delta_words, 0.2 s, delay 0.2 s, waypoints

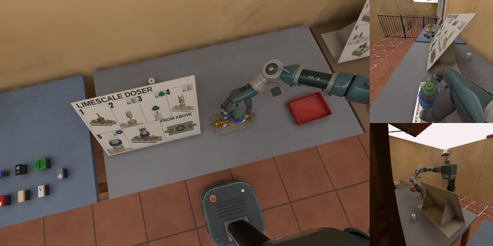R 204 750 245, -2 84 -55, -100 0 3, 73, tips 15 2 124, 24 91 125, 6 91 126, -10 40 66, -22 39 59. Base. Camera 832, -1 96 27, 100 1 0

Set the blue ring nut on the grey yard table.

R right 2 down 1 cw 10 open 1t500500500i500500500m501500499r500500500l500500500 B500499500
